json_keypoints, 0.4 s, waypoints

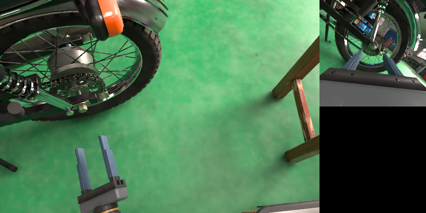R 502 711 304, 97 22 0, 20 -86 47, 80. Camera 314 511 988, 39 -1 -92, -10 -99 -4
{"arm": {"points": [385.3, 683.9, 303.9, 492.6, 753.5, 280.7, 512.1, 667.6, 327.4]}}

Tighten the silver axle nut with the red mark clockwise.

{"arm": {"points": [382.6, 683.5, 303.1, 490.1, 752.8, 280.0, 509.3, 666.7, 326.7]}}
